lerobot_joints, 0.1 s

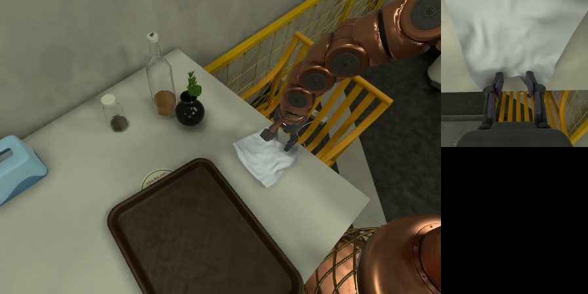R joints -11 11 17 26 -43 15 -68, 528 -9 15, 0 0 -100, 100 1 0, 44. Torso joints 505. Camera 349 450 718, 35 -38 -86, -70 -71 4
{"j1.pos": -10.6, "j2.pos": 10.9, "j3.pos": 17.5, "j4.pos": 26.4, "j5.pos": -42.8, "j6.pos": 15.0, "j7.pos": -67.7, "grip.pos": 46, "t1.pos": 505.3}

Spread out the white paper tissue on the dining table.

{"j1.pos": -10.6, "j2.pos": 11.1, "j3.pos": 17.4, "j4.pos": 26.4, "j5.pos": -42.8, "j6.pos": 14.9, "j7.pos": -67.7, "grip.pos": 88, "t1.pos": 504.9}
